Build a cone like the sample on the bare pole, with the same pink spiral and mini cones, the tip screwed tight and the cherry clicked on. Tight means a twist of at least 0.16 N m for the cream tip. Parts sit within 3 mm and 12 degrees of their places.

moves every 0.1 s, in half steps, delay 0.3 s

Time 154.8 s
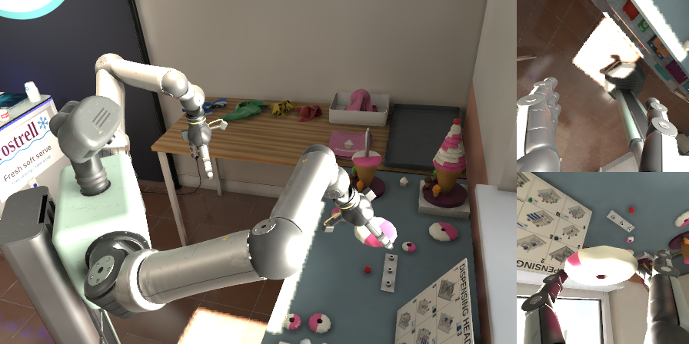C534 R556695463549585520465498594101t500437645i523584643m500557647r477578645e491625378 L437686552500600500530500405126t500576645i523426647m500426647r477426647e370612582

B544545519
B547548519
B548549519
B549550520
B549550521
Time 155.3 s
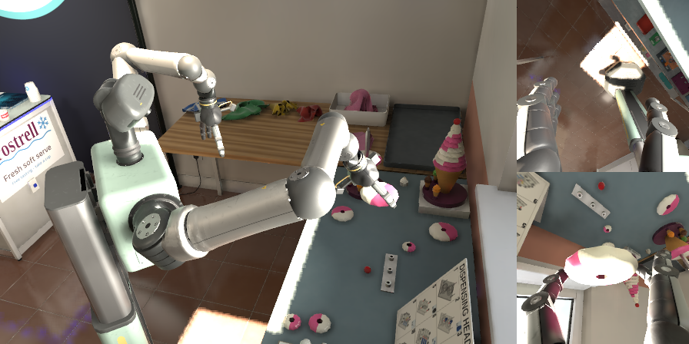C534 R570695508548585524458498591101t500437645i523584643m500557647r477578645e512625422 L445686589500600500537500407126t500576645i523426647m500426647r477426647e376612616

Rt500509501m500484501 B549550521
B547548520
B545546518
B543544518
B540541517
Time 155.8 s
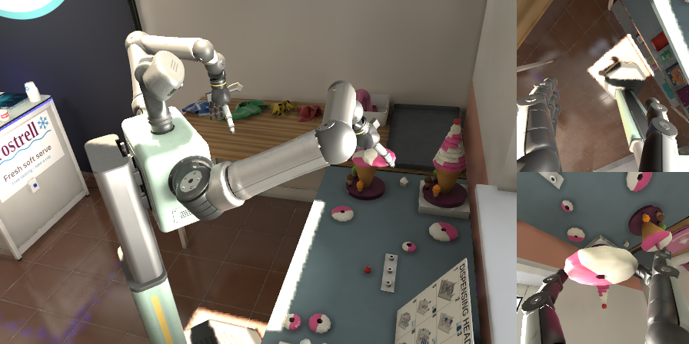C534 R580695553546585527452498588101t500437645i523584643m500557647r477578645e527625458 L450687625500600500544500410126t500576645i523426647m500426647r477426647e378612644

R497496495500500500500 B537537515
B534534513
B529529512
B524524510
B519519508
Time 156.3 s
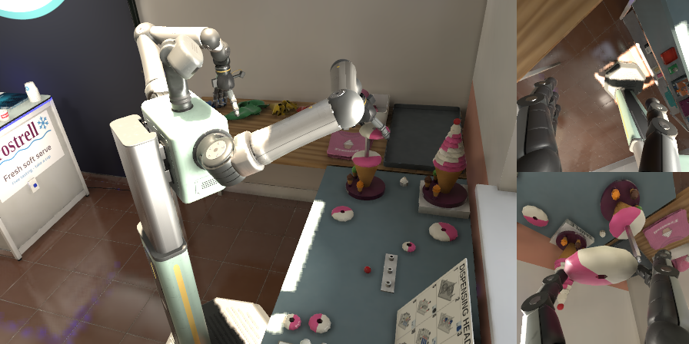C534 R587695598544585530446498584102t500437645i523584643m500556647r477578645e542624504 L452687660500600499550499413126t500576645i523426647m500426647r477426647e380612677

B514514506
B509508504
hold
hold
hold
